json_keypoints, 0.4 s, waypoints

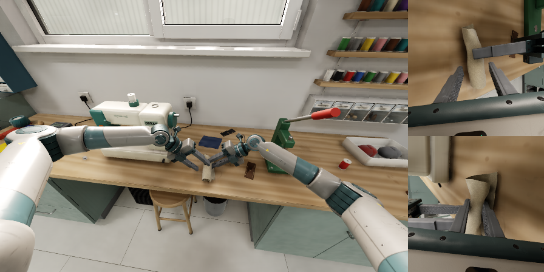R 634 42 29, -3 79 -61, 2 -61 -79, 28. L 598 74 57, 16 -60 -78, 2 -79 61, 60. Base. Camera 142 11 589, 79 9 -61, 11 -99 0
{"right": {"points": [637.1, -52.8, 102.8, 633.6, 56.8, 48.3, 634.5, 27.0, 10.0]}, "left": {"points": [579.2, 146.3, 151.0, 598.8, 42.3, 81.7, 596.9, 105.4, 32.6]}, "base": [0.0, 0.0, 0.000]}

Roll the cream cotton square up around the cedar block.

{"right": {"points": [637.0, -52.8, 101.5, 633.5, 55.8, 45.7, 634.3, 28.1, 10.1]}, "left": {"points": [580.4, 128.9, 128.4, 600.5, 27.2, 57.5, 599.0, 85.7, 12.0]}}
